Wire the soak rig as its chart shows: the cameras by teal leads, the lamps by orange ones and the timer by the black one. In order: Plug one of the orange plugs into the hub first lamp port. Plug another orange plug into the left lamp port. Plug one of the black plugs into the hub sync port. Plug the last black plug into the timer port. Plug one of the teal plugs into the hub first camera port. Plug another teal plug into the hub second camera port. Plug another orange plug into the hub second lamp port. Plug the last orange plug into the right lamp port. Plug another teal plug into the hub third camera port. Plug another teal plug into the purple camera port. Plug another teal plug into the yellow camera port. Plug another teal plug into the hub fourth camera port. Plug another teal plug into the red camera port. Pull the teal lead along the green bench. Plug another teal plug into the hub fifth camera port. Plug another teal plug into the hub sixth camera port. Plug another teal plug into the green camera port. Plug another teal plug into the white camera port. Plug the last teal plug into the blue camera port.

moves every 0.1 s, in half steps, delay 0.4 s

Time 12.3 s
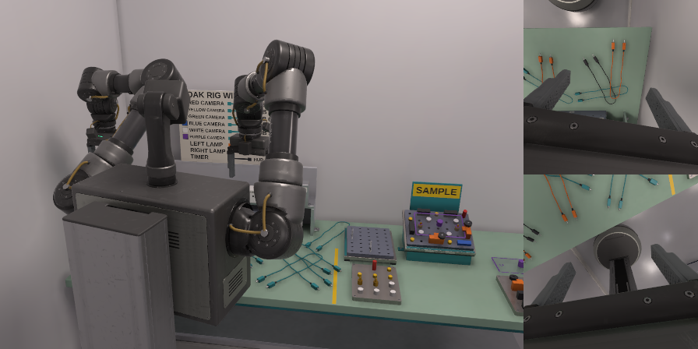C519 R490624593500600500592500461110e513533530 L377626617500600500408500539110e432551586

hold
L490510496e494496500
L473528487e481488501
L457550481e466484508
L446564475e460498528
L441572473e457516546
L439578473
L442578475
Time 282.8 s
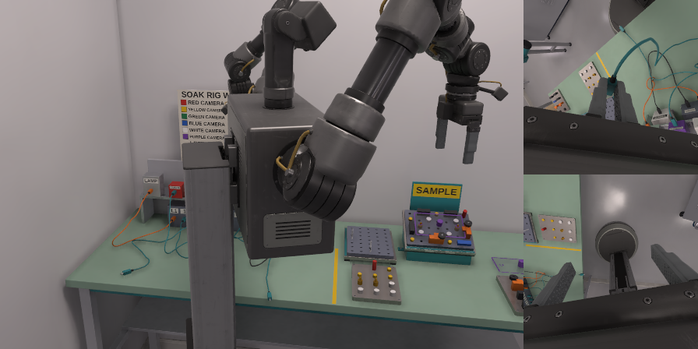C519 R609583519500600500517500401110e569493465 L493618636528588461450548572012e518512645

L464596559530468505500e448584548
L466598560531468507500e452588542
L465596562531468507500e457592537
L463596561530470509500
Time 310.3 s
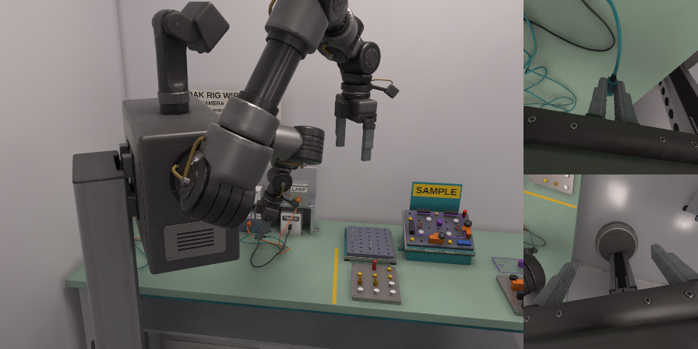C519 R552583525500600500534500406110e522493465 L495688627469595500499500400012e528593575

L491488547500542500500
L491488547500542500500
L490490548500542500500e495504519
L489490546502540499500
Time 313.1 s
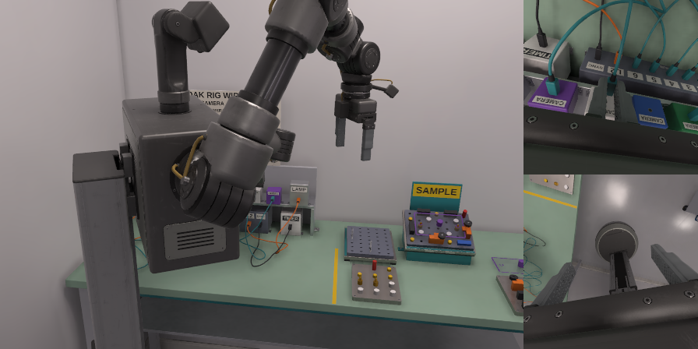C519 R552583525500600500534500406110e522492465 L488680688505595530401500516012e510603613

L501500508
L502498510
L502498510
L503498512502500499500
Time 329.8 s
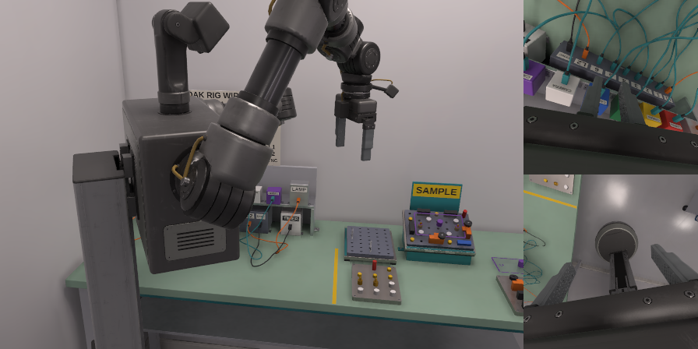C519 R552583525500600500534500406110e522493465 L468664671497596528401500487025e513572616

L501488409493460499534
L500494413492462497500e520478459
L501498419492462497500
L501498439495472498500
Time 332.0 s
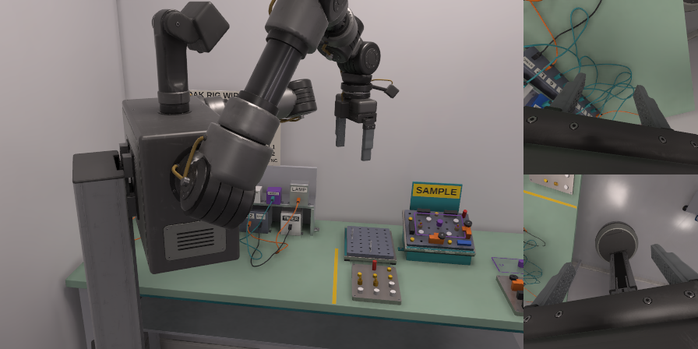C519 R552583525500600500534500406110e522493465 L468659636488598515422500438070e524565597

done
